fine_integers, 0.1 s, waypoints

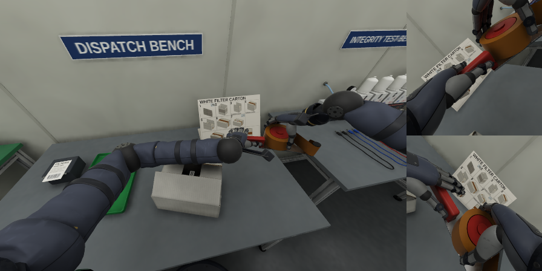R 569 -237 1050, 1 0 -100, 87 49 1, 96, tips 13 -6 123, 19 111 119, 3 110 124, -14 109 121, -28 105 102. L 541 -101 986, 27 -18 -95, -93 20 -30, 58, tips 86 -74 85, 26 -143 98, 4 -150 105, -17 -142 101, -39 -121 88. Base. Head 7 41. Camera 134 10 1414, 75 9 -66, 12 -99 0
56875,-23708,104993,15774,27045,109,9600,1280,-637,12347,1946,11148,11918,258,11034,12421,-1432,10893,12063,-2793,10465,10172,54089,-10119,98618,-18633,23613,-4790,5773,8584,-7365,8509,2562,-14271,9823,447,-15005,10525,-1730,-14162,10095,-3856,-12144,8752,0,0,0,1199,7195

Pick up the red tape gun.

56383,-23409,104527,15817,27129,4,8702,1309,1203,12531,1703,10132,12230,532,9595,12590,-967,9620,12387,-2784,10470,10168,54527,-10057,99146,-19082,23352,-5062,0,5384,-7995,9571,2124,-4299,8943,449,-4975,10544,-1316,-6462,11534,-3151,-7815,10583,-5,0,1,1291,7197
